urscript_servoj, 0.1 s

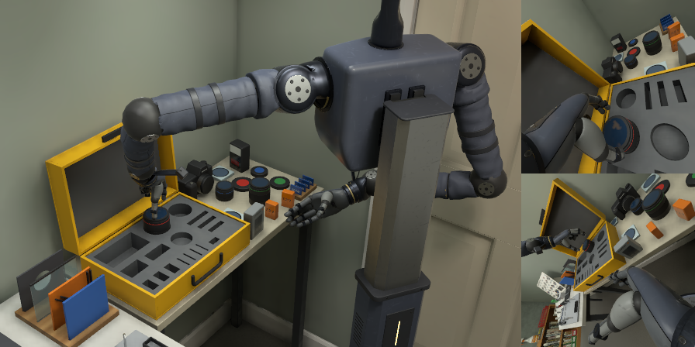R joints -19 19 -44 104 73 -38 26, 174 113 161, -51 86 -9, 78 42 -46, 96, tips 15 -12 123, 21 106 124, 4 106 125, -13 107 122, -28 104 102. L joints -25 88 -25 98 -45 8 113, 371 473 147, 2 1 -100, -90 43 -1, 77, tips 15 -1 124, 23 -94 126, 6 -93 125, -10 -40 66, -21 -39 60. Torso joints 882. Base. Camera -1264 837 1290, 79 -32 -53, -36 -93 3
servoj([-0.3266, 0.3388, -0.7664, 1.8233, 1.2703, -0.6636, 0.4509]) # right
rq_move(0) # right
set_thumb([0.015, -0.012, 0.123]) # right
set_index([0.021, 0.106, 0.124]) # right
set_middle([0.004, 0.106, 0.125]) # right
set_ring([-0.013, 0.107, 0.122]) # right
set_little([-0.028, 0.104, 0.102]) # right
servoj([-0.4287, 1.5340, -0.4345, 1.7029, -0.7810, 0.1443, 1.9687]) # left
rq_move(50) # left
set_thumb([0.015, -0.001, 0.124]) # left
set_index([0.023, -0.094, 0.126]) # left
set_middle([0.006, -0.093, 0.125]) # left
set_ring([-0.010, -0.040, 0.066]) # left
set_little([-0.021, -0.039, 0.060]) # left
set_torso([0.882])
set_base([0.000, 0.000, 0.0000])

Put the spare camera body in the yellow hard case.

servoj([-0.3279, 0.3409, -0.7657, 1.8318, 1.2639, -0.6654, 0.4602]) # right
servoj([-0.6346, 1.6599, -0.3404, 1.8695, -0.6546, -0.1089, 2.0221]) # left
rq_move(65) # left
set_thumb([0.015, -0.004, 0.124]) # left
set_index([0.023, -0.091, 0.126]) # left
set_middle([0.006, -0.090, 0.125]) # left
set_torso([0.880])
set_base([0.000, 0.000, -0.0003])
